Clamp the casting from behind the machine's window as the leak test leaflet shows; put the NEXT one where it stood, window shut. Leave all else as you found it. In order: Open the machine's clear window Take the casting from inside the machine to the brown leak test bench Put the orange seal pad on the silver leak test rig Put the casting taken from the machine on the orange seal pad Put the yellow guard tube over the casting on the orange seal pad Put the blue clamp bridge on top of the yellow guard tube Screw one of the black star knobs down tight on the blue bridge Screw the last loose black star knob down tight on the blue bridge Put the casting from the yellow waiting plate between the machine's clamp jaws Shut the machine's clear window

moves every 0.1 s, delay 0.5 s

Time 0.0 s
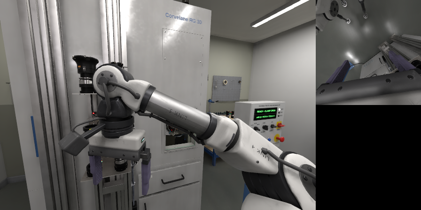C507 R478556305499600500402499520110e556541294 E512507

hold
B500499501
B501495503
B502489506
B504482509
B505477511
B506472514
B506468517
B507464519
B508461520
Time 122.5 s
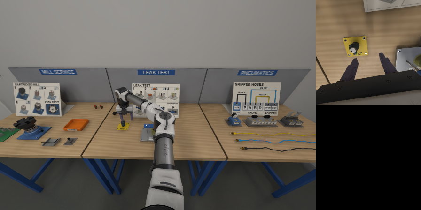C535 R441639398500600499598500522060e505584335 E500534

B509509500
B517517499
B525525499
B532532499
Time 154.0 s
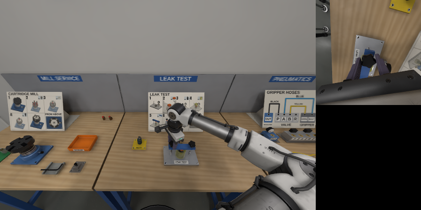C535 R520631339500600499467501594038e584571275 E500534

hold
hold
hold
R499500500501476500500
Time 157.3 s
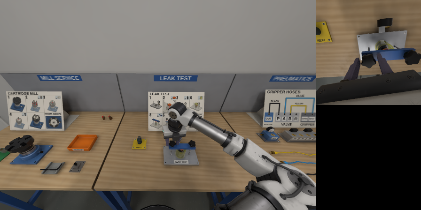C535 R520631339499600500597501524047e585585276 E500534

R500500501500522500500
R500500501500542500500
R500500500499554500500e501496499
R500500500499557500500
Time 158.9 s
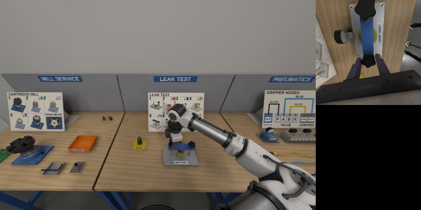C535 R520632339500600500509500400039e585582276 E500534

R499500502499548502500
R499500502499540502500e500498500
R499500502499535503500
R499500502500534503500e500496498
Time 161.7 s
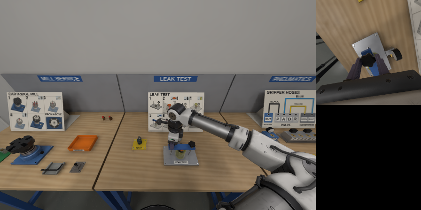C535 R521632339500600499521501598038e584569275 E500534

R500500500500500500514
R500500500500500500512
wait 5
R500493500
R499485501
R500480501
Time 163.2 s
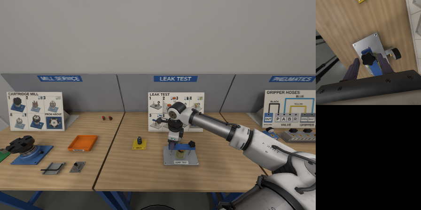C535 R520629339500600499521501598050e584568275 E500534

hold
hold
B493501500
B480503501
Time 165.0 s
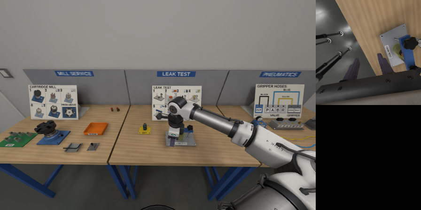C535 R520623339500600500521500598050e584566275 E500534

hold
R492501508507478498494
R484502517514456495500e499509508
R479503521517445493500e498508509
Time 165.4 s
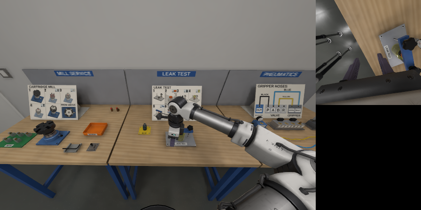C535 R520623339500600499521501598050e584566274 E500534

R480502520517444491504e498508507
R479502520517445488500e498506507
R479501520517446485500e497503508
R479501520517447481500e496498509
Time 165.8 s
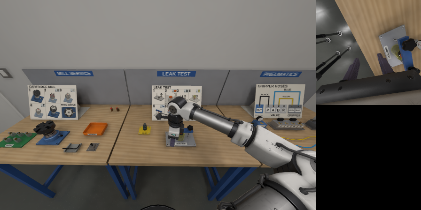C535 R520623340501600502511498599050e583566275 E500534

R479501520517448478500e496495509
R479501520517450475500e493489511
R480501520517452472500e491483512
R479502519518453469500e487480515
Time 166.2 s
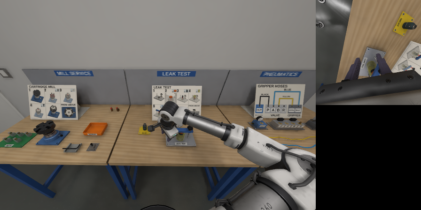C535 R511624348501596527437480575044e583569278 E500534

R479503519518455466500e486478517
R479506519517458464500e480479523
R480510519517461461500e478485527
R480512519517463458500e478498531
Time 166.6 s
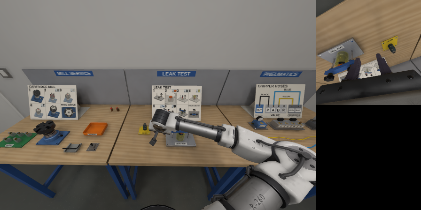C535 R502625357500587549400496508044e580567283 E500534

R479513519518465457500e476503533
R480514519517468455500e472506535
R480514518517472452500e469509537
R481514517517475450500e467512536
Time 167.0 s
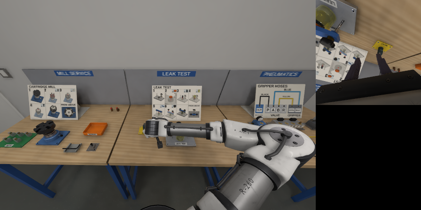C535 R494626365500572569424545453044e574559290 E500534

R483513515518477449500e466513533
R487513512517481448500e468516529
R491513509517484447500e468518526
R493513507517487445500e476526521
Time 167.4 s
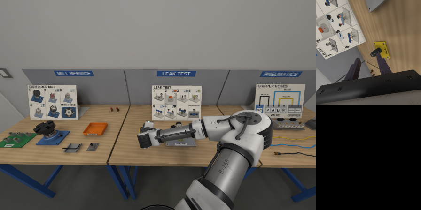C535 R486631373500554584494584446044e564558303 E500534

R495512505516489448500e483529515
R497509502510494467500e492521508
R499503501504497487500e498508502
hold
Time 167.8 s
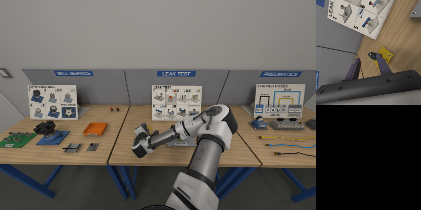C535 R479636379501531595567570477044e550564317 E500534

hold
R501504509e504510498
R501508519e510519496
R501508523
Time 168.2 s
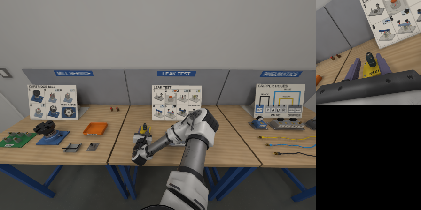C535 R476641381500511599599515499044e542573323 E500534

R500504522
R499501520
R500501519
R500501512
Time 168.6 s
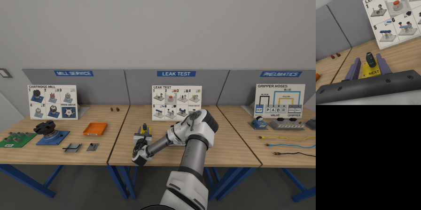C535 R476642382499510600599513500044e543575323 E500534

hold
hold
R501500500500500500460
R501500500500500500460
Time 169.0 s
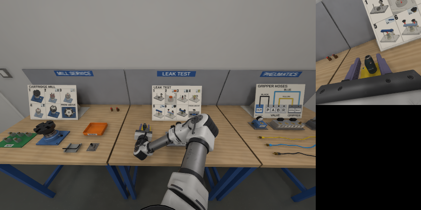C535 R476644391499510599599513500044e544579323 E500534

R500500500500500500460
R500500500500500500463
R500500500
hold
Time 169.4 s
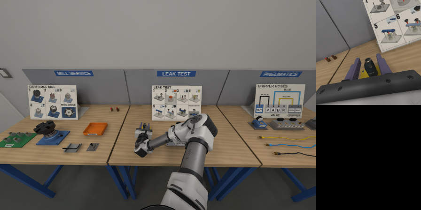C535 R476644394499510599599513500044e544579323 E500534

hold
hold
hold
hold
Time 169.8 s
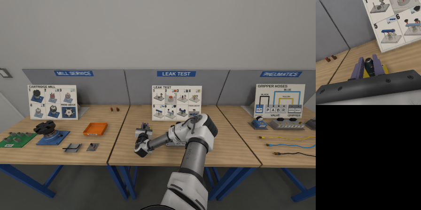C535 R476644394499510599599513500024e544579323 E500534

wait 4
R499490501
R501479500
R507465498501501500500
R513457495e515465486
R519451493502500500500e523466478
R523448491e531471470
R525448490503500500500e536478465
R525447491e535482462
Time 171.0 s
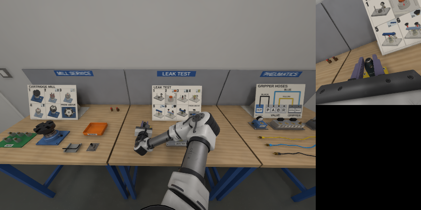C535 R477639394499511599599513499024e545576322 E500534

R524448491503500500500e537491459
R525447491e536498456
R525447490503500500500e533501456
R524450491e525497459
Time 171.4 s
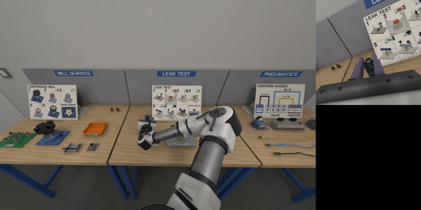C535 R485619391500509600599513499024e554563314 E500534

R515468494502500500500e514496474
R506487498
hold
hold
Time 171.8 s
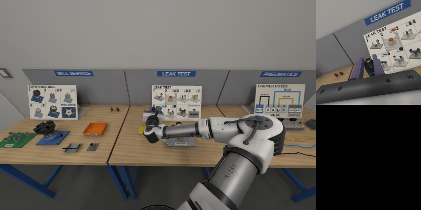C535 R495598388500507600599513499024e569558297 E500534

hold
B499499495
B496499487
B492498477
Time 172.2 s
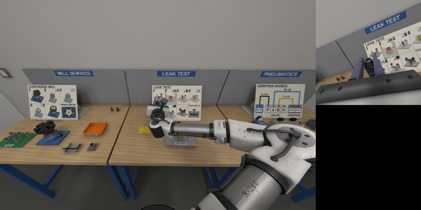C535 R500587386500505600599513499024e576557286 E500534

B488497468
R500499499 B485496460
B482496451
B480496443
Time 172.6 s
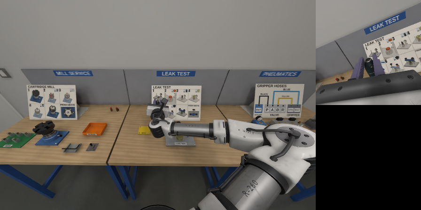C535 R500587386500505600599513499024e575557286 E500534

B477495436
B475495431
B473495426
B472495422
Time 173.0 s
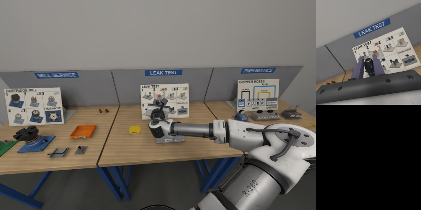C535 R500587386500505600599513499024e574557288 E500534

B470494418
B470494416
B470494416
B470494417
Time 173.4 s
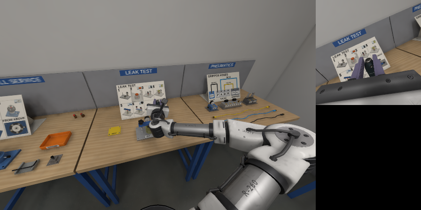C535 R500587386500505600599514499024e573557289 E500535

B470494418
B471494420
B473495424
B475495429
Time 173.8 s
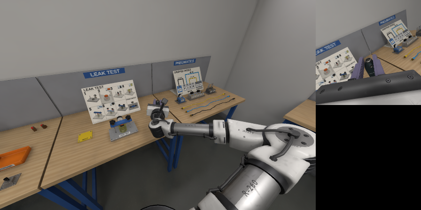C535 R500587386500505600599514499024e572557290 E500534

B477495435
B479495442
B481496449
B484497457
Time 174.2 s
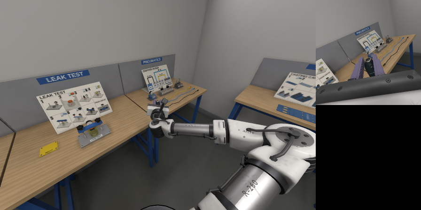C535 R500587386500505600599514499024e572557290 E500534

B488497466
B492498475
B495498485
B498499493
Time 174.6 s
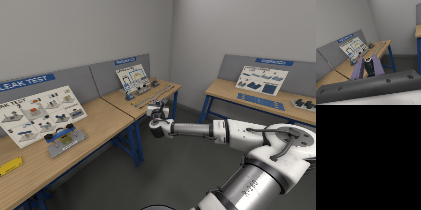C535 R500587386500505600599514499024e573557288 E500534

B499498494
B499496487
B497492477
B496489467
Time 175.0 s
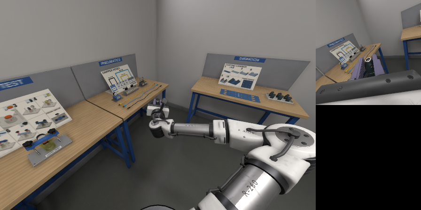C535 R500587386500505600599514499024e575557287 E500534

B495485458
B495483450
B494480443
B493479436
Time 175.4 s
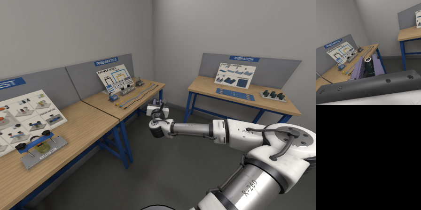C535 R500587386500505600599513499024e575557287 E500535

B491476430
B491475425
B490473421
B490473418
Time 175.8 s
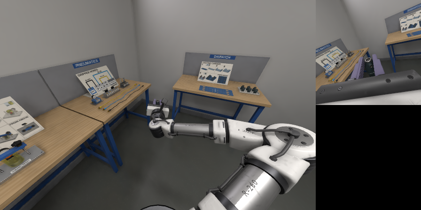C535 R500587386500505600599513499024e573557288 E500534

B490472417
B490472416
B490472416
B490473418
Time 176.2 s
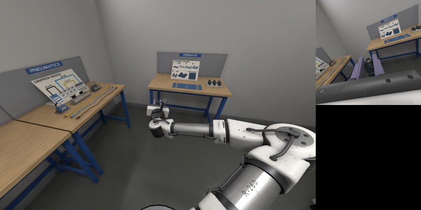C535 R500587386500505600599513499024e571557289 E500534

B491474421
B491475425
B492476429
B492478435
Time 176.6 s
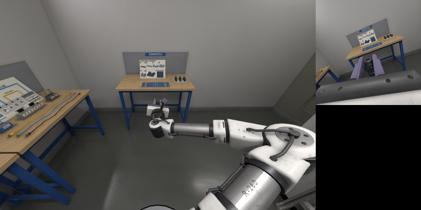C535 R500587386500505600599513499024e571557289 E500535

B493480442
B494483449
B496485457
B497488466
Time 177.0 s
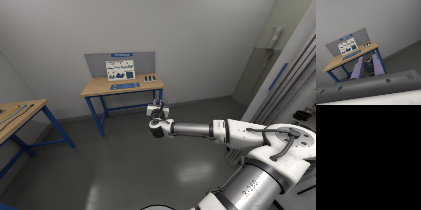C535 R500587386500505600599513499024e572557288 E500535

B498491475
B498495485
B499498493
B501499494
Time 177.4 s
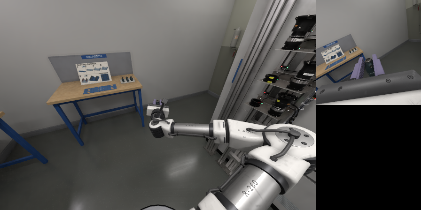C535 R500587386500505600599514499024e573557287 E500534

B504497487
B506494477
B508491467
B510488458
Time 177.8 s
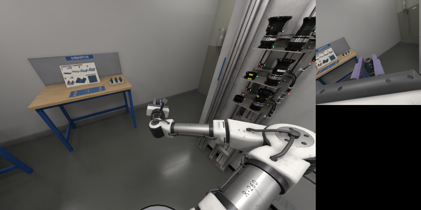C535 R500587386500505600599514499024e575557286 E500534

B512486450
B514484443
B516483437
B517481431
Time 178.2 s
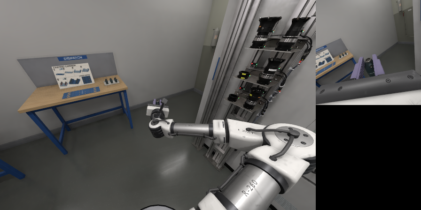C535 R500587386500505600599513499024e574557287 E500534

B518479425
B518478421
B519477418
B520477417
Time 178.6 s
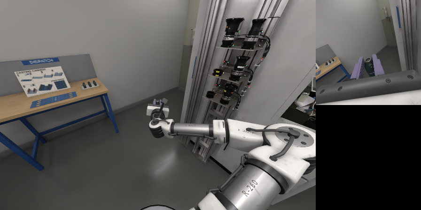C535 R500587386500505600599513499024e573557287 E500534

B520477416
B520477417
B519477418
B519477421
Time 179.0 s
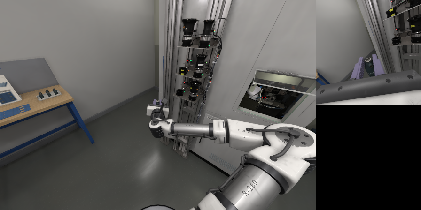C535 R500587386500505600599514499024e572557287 E500535

B518479424
B517480429
B515482435
B514484441
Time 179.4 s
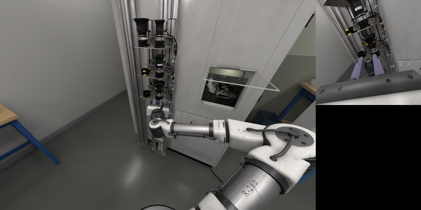C535 R500587386500505600599513499024e572557287 E500535

B513486448
B511488457
B508491466
B506494474
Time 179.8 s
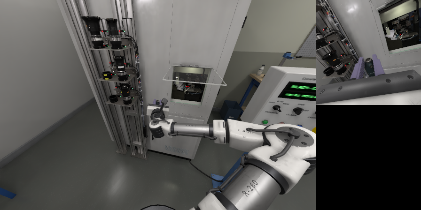C535 R500587386500505600599513499024e572557287 E500535

B504496483
hold
hold
hold
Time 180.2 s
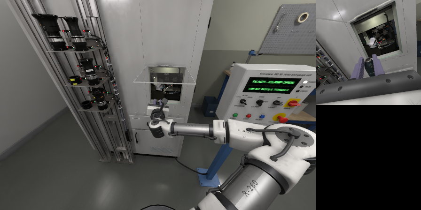C535 R500587386500505600599514499024e574557286 E500535

hold
hold
hold
B504500499
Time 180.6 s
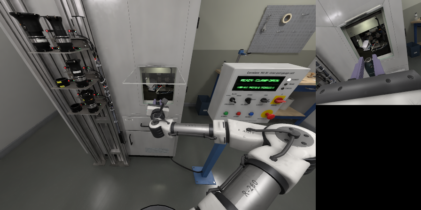C535 R500587386500505600599514499024e576557286 E500535

B515498497
B531496494
B546493491
B555492489
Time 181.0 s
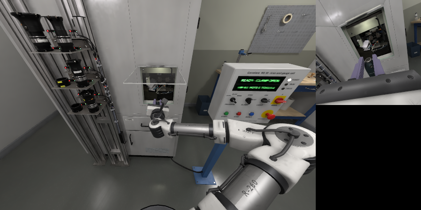C535 R500587386500505600599514499024e576557286 E500534

B557492489
B552493490
B542494492
B528496495
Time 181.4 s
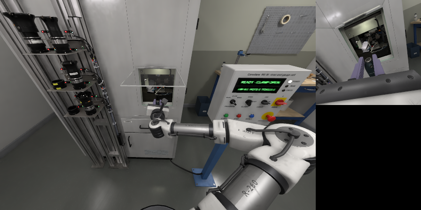C534 R500587386500504600599513499024e575557285 E500534

hold
hold
hold
hold
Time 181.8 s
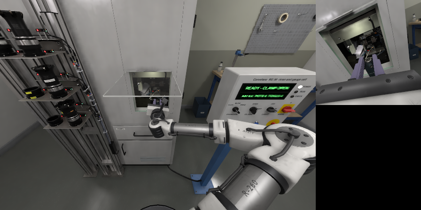C535 R500587386500505600599513499024e575557284 E500535

hold
hold
hold
hold
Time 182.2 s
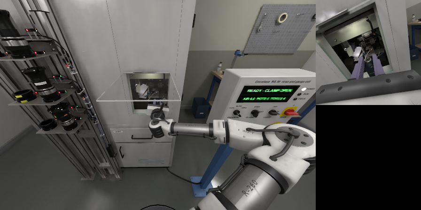C535 R500587386500504600599513499024e576557287 E500535

hold
R498499519
R495497537
R494497548
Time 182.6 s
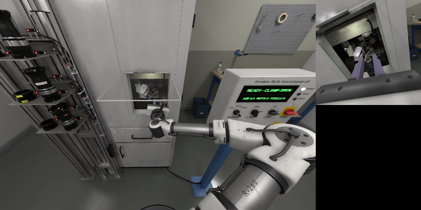C535 R500587386500505600599513499024e576557286 E500535

R495497548500499500500
R497497547
R499498547
R500499547e482505523
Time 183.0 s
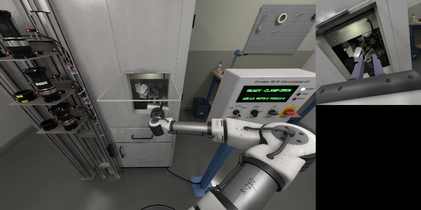C535 R499587391500504600599513499024e575557288 E500534

R500500547e481505523
R500499547e480506523
R500499544
R500499529
